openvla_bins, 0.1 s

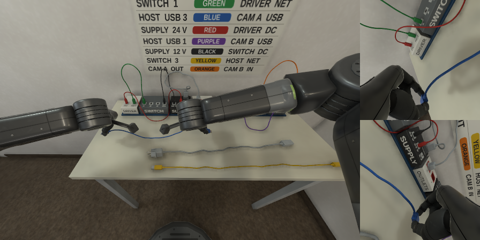R 108 37 504, 49 60 63, -3 -71 70, 4, tips 16 34 124, 15 61 125, 7 45 63, -10 43 56, -22 41 51. L -303 43 499, -49 63 59, 3 69 -72, 6, tips 15 -31 124, 16 -59 126, 7 -44 65, -10 -42 58, -22 -41 52. Base. Head 0 35. Camera 466, 0 -71 -70

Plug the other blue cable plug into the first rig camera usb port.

125 124 124 127 118 138 0 128 128 128 128 128 128 128 128 128 128 128 128 128 128 128 131 124 124 128 138 118 0 128 128 128 128 128 128 128 128 128 128 128 128 128 128 128 128 128 128 128 128
